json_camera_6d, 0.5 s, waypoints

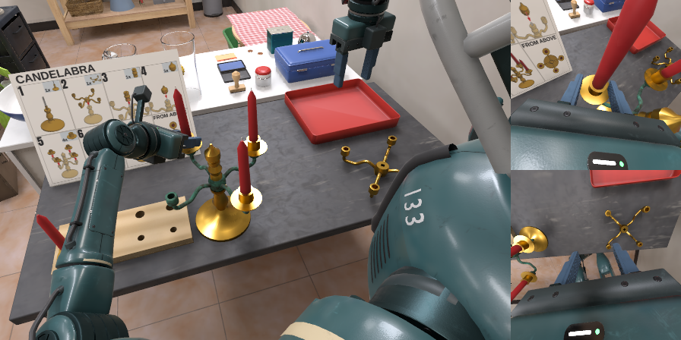R 206 -198 663, 3 70 71, 91 -31 27, 60. L -155 -71 699, 38 -12 91, 89 30 -34, 46. Base. Camera 635, -3 -70 -71
{"right": {"position": [0.206, -0.198, 0.663], "rotation": [-0.412, -0.639, 0.650, 0.911, -0.312, 0.271], "gripper": 0.060}, "left": {"position": [-0.155, -0.071, 0.699], "rotation": [0.231, -0.946, -0.226, 0.894, 0.299, -0.335], "gripper": 0.046}, "base": [0.000, 0.000, 0.000]}

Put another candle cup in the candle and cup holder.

{"right": {"position": [0.206, -0.198, 0.663], "rotation": [-0.412, -0.639, 0.650, 0.911, -0.312, 0.271], "gripper": 0.060}, "left": {"position": [-0.152, -0.070, 0.698], "rotation": [0.232, -0.946, -0.227, 0.894, 0.299, -0.335], "gripper": 0.001}, "base": [0.000, 0.000, 0.000]}
